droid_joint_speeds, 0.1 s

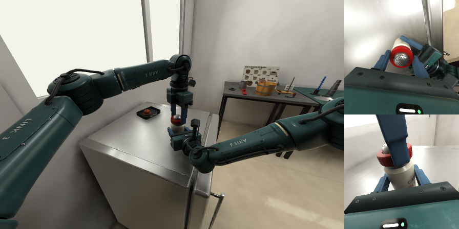R joints 105 12 -124 109 -4 -61 -56, 545 77 903, 86 49 -14, 50 -87 0, 60. L joints 107 15 -92 66 -76 100 6, 538 71 965, 0 0 -100, -72 -69 0, 59. Torso joints 252. Base. Camera 119 17 1208, 87 17 -47, 19 -98 0

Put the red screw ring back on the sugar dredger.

[0.00, 0.00, 0.00, 0.00, 0.00, 0.00, 0.00, 0.55, -0.02, 0.01, 0.05, 0.04, -0.04, 0.03, -0.71, 0.56, 0.000, 0.000, 0.000, 0.00]
